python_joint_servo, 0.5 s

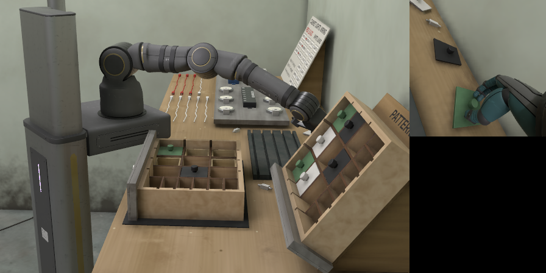R joints 50 80 -27 38 71 42 -74, 458 -520 24, 5 -8 -100, 93 -35 7, 30, tips 13 18 104, 18 61 105, 4 61 105. Torso joints 580. Base. Camera -740 -1425 593, 59 74 -32, 79 -62 1
arm.servo_j([0.871, 1.389, -0.470, 0.656, 1.233, 0.734, -1.283])
arm.gripper.move(0.030)
arm.move_thumb(0.013, 0.018, 0.104)
arm.move_index(0.018, 0.061, 0.105)
arm.move_middle(0.004, 0.061, 0.105)
torso.move(0.580)
base.move(0.000, 0.000, 0.000)

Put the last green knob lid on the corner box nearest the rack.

arm.gripper.move(0.017)
arm.move_thumb(0.013, 0.025, 0.104)
arm.move_index(0.018, 0.054, 0.105)
arm.move_middle(0.004, 0.052, 0.105)
